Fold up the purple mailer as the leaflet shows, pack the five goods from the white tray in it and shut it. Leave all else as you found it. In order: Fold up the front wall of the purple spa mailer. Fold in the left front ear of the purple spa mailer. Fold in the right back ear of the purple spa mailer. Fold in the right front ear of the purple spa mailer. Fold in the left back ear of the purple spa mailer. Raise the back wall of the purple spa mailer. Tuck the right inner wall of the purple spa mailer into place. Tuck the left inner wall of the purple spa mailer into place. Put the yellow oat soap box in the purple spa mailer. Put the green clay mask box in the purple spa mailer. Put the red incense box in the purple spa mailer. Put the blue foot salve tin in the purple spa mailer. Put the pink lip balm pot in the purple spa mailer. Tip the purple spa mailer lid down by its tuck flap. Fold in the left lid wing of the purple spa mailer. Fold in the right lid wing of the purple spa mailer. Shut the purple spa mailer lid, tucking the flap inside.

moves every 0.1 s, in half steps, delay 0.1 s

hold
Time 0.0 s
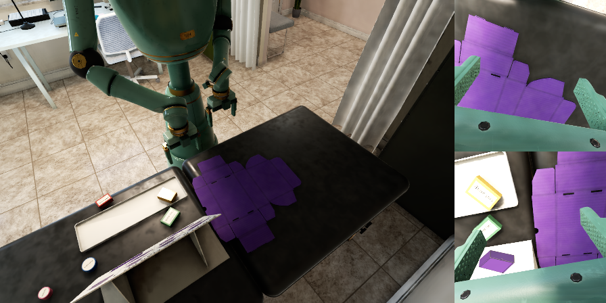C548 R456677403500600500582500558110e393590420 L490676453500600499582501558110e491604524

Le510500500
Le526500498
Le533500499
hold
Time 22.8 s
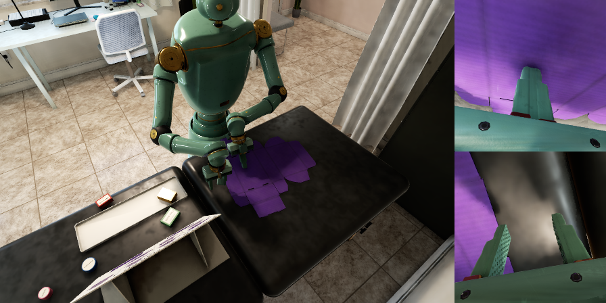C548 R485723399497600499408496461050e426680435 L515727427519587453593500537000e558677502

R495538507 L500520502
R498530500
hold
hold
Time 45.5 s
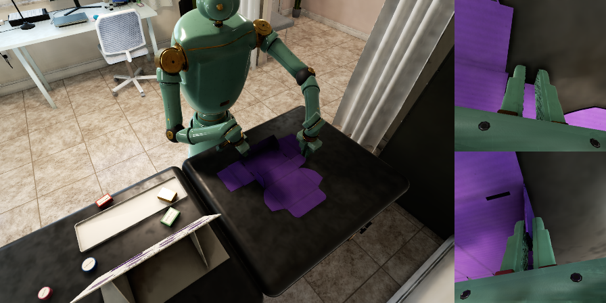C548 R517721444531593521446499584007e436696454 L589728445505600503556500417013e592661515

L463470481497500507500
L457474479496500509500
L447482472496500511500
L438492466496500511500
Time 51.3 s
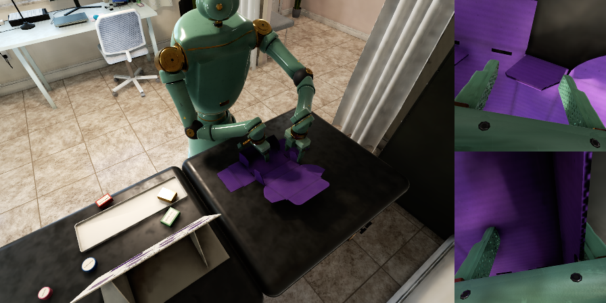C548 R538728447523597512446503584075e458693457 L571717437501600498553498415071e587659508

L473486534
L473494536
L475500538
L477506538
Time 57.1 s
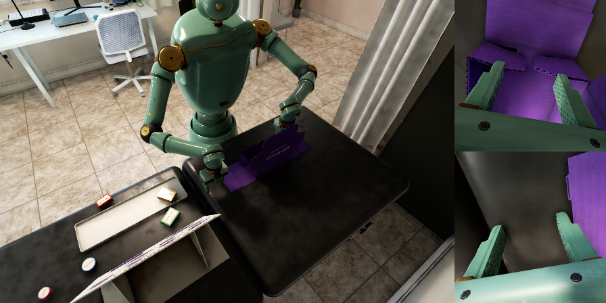C548 R482729401497600498584504554060e418675433 L561714452500600500553500415059e594660517

R517490511
R514476509
R516462509
R517454511
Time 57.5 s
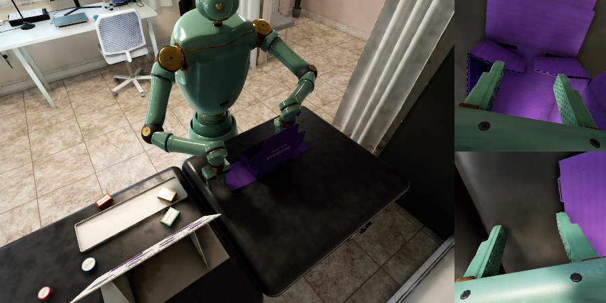C548 R484726402496600497584505554060e419674432 L561714452500600500553500415059e594660517

R521450514
R528452516
R533462522 L501516504
R531472520e521496491
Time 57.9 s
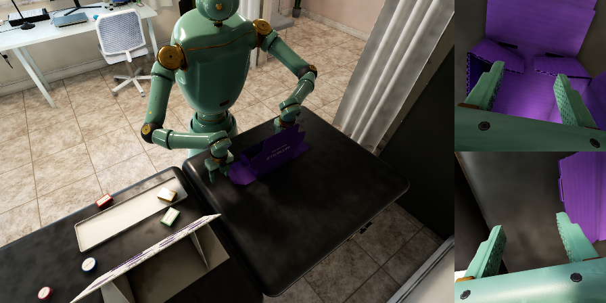C548 R488715405496600497584504554060e421670428 L561714452500600500553499415059e594660517

R502496500502500498500
R471520480503500495500
R457542472503500495500
R462554475501500496500
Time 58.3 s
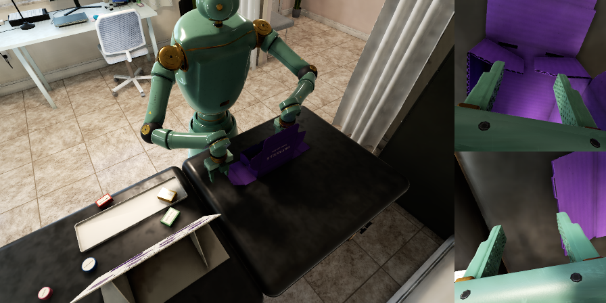C548 R486717404499600499584502554061e420670428 L561714452500600500553500415059e594660517

R476556485
R491550494500500500500
R498530500
R500510502
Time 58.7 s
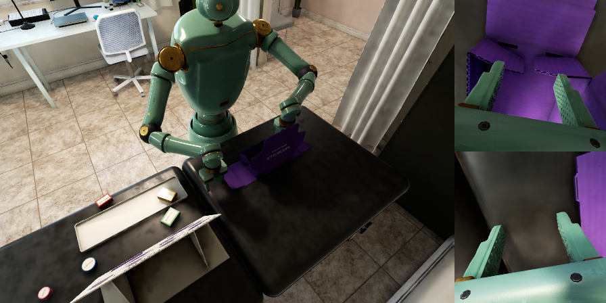C548 R482728401500600500584500554061e417674432 L561714452500600500553500415059e594660517

hold
hold
R514500507
R525498513
R523484513
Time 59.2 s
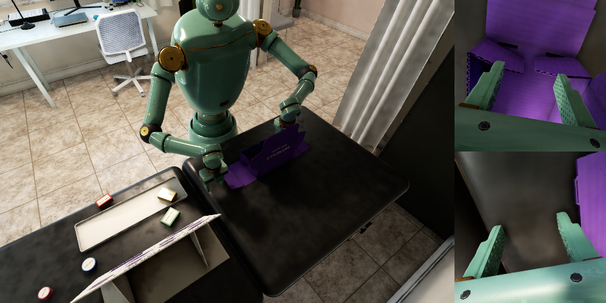C548 R483728402500600500584500554061e417675433 L561714452500600500553500415059e594660517

R517470511
R521464514
R524464515e514492491
R528470516e519496494
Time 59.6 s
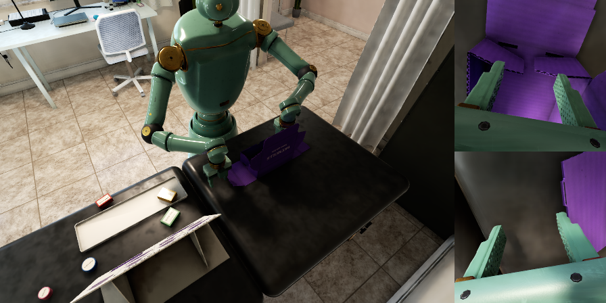C548 R487723404500600499584501554060e420673431 L561714452500600500553500415059e594660517

R528482518
R531496520
R531508520
R528510518
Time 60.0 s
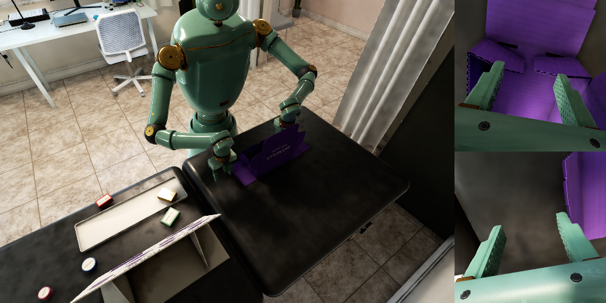C548 R492718408500600499584500554060e424673430 L561714452500600500553500415059e594660517

R526502517
R528484516503500497500
R530470518505502493500
R538466523506500491500
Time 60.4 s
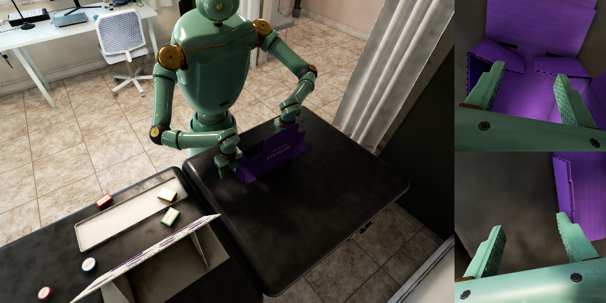C548 R498717412501600501584499554060e428673429 L561714452500600500553500415059e594660517

R545470527506500489500
R552480532508500488500e529508504
R557490535508500488500
R556502533506500491500
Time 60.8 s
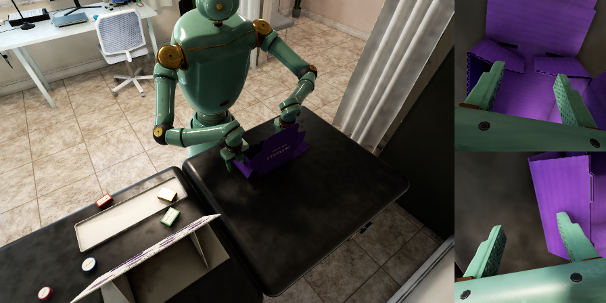C548 R508711418509599505584490554060e433672428 L561714452500600500553500415059e594660517

R552512532505500493500
R543518528503500495500
R535524521500500498500
R529526510487500497500
